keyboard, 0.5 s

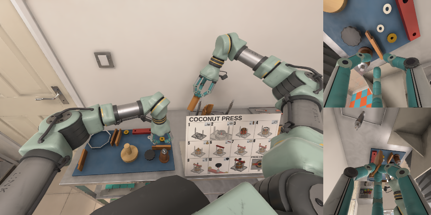R 188 354 502, -32 94 -13, -26 -22 -94, 4, tips 0 -12 147, 6 6 145, -6 6 145. L 2 518 343, 7 100 3, -4 -3 100, 30, tips 0 23 147, 19 -11 147, -20 -11 146. Base. Head -24 41. Camera 632, 0 67 75, 100 0 0

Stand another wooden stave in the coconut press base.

R> d74 f84 w13 i3 e21 l15 x4 thumb 0 1 -1 middle -1 0 0 L> d1 f22 s1 k1 e1 j2
